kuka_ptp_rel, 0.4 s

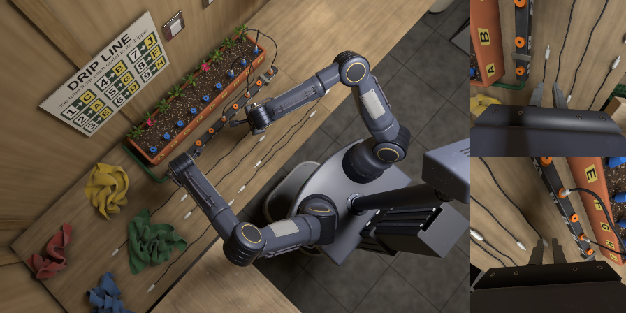R joints -14 58 40 82 -67 75 11, 504 56 106, 25 -12 -96, 85 -45 28, 18. L joints 39 36 37 80 -49 71 -77, 524 400 113, 4 10 -99, -100 -8 -5, 19. Torso joints 505. Base. Camera 275 393 1307, 14 -15 -98, -72 -69 0

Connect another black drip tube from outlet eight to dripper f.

R: PTP_REL {A1 -1.12, A2 4.97, A3 -0.37, A4 -5.88, A5 1.11, A6 8.60, A7 -12.48}
L: PTP_REL {A1 -2.16, A2 0.10, A3 -4.33, A4 4.07, A5 -7.97, A6 -2.16, A7 3.92}
